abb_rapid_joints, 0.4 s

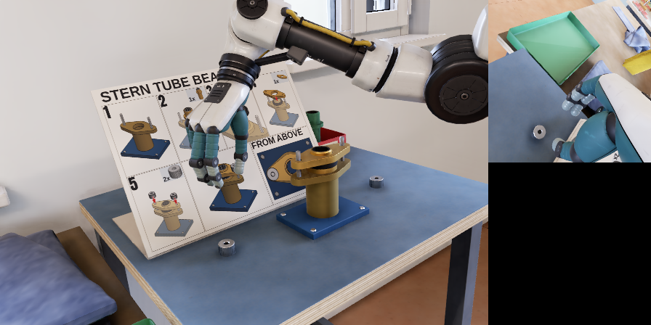R joints 27 18 89 51 -95 -53, 514 -252 140, 0 1 -100, 47 88 0, 40, tips 15 19 124, 23 75 125, 6 75 125, -10 40 66, -21 39 60. Torso joints 457. Base. Camera 340 350 383, 22 -91 -34, -98 -20 -9
MoveAbsJ [26.7,18.4,88.6,50.8,-95.2,-53.4], vmax, fine, tool0;
g_MoveTo 40.3;
Set_thumb [15.3,19.3,124.2];
Set_index [23.4,74.6,125.5];
Set_middle [6.4,74.6,125.1];
Set_ring [-9.7,40.3,66.2];
Set_little [-21.3,39.1,60.0];
Set_torso [457.0];
Set_base [0.0,0.0,0.0];

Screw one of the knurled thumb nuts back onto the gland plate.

MoveAbsJ [29.8,14.8,74.2,48.5,-92.2,-68.4], vmax, fine, tool0;
g_MoveTo 40.2;
Set_thumb [15.4,19.1,124.2];
Set_middle [6.4,74.0,125.3];
Set_ring [-9.8,40.3,65.6];
Set_little [-20.7,39.2,59.5];
